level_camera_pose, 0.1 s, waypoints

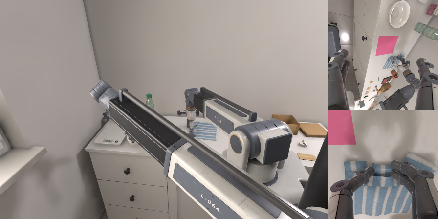R 133 658 1011, 0 99 12, 3 -12 99, 30, tips 0 -25 145, 12 22 147, -12 22 147. L -154 439 728, 29 83 47, -8 -47 88, 126, tips 0 75 145, 12 -74 147, -12 -74 147. Camera 1478, -2 46 89, 100 5 0
R533664503500599512503488599030t500500500i500500500m500500500 L462610432529583547492453588126t500500500i500500500m500500500

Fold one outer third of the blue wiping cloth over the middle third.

R534665504501600509512490599051t500484501i500508500m500508500
